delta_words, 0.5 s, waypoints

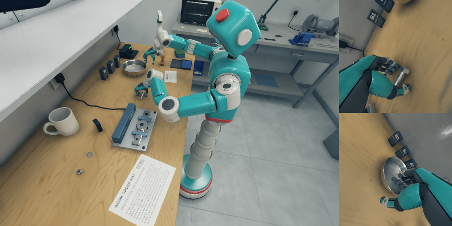R -88 470 831, 0 100 0, -99 0 17, 34, tips 10 9 82, 14 53 83, 3 53 83, -8 54 80, -18 55 72. L -113 559 651, 0 100 0, 94 0 -33, 34, tips 10 -8 82, 14 -53 83, 3 -53 82, -8 -53 80, -18 -54 72. Camera 1550, 5 73 68, 100 -6 0

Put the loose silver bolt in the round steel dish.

R right 0 tipaway 0t500499500i500500500m500500500r500499500l500500500 L left 12 up 54 near 15 tipaway 2 ccw 3 open 1t500500500i499499500m500499500r500499500l500499500
